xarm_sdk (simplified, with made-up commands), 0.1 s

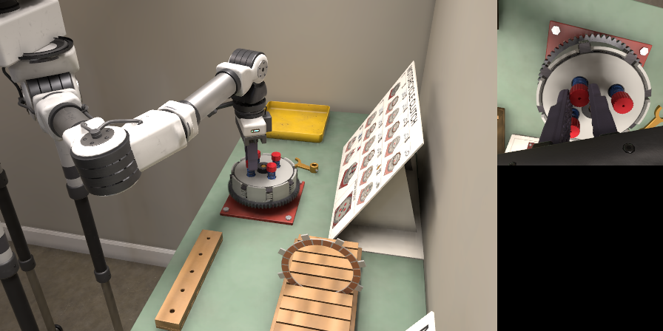R 651 85 118, 0 0 -100, -43 90 0, 20. Base. Camera 895 -813 685, -23 82 -53, 97 25 -3
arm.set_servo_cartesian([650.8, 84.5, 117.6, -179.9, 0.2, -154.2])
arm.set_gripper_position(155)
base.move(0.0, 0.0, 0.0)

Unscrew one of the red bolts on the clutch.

arm.set_servo_cartesian([649.2, 86.4, 117.6, -180.2, -0.2, -138.2])
arm.set_gripper_position(263)
base.move(-0.1, -0.1, 0.0)
